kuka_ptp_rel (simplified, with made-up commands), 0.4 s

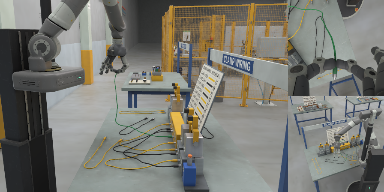R joints -29 33 58 113 -49 61 -90, 167 473 1187, -4 2 -100, -100 6 4, 0, tips 0 -13 158, 30 95 176, 0 9 160, -30 95 176. Torso joints 970. Base. Camera 933 -948 1409, -37 90 -22, 92 38 0

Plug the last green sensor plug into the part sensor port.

PTP_REL {A1 18.36, A2 -13.09, A3 9.36, A4 7.25, A5 13.98, A6 -0.36, A7 -1.60}
